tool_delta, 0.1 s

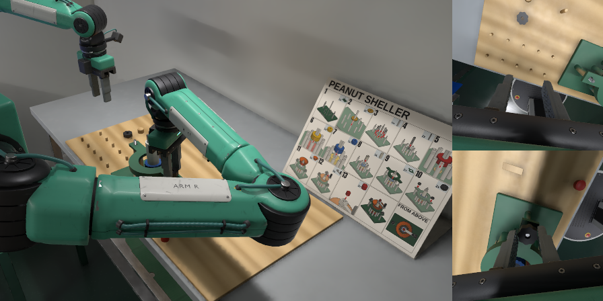R -125 597 838, 0 100 1, -41 1 -91, 30. L -349 522 1094, 0 100 0, 75 0 -67, 44. Camera 723, 1 54 84, 100 -1 0

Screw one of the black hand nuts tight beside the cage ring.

R500500500500500500493 L500500500500500500500
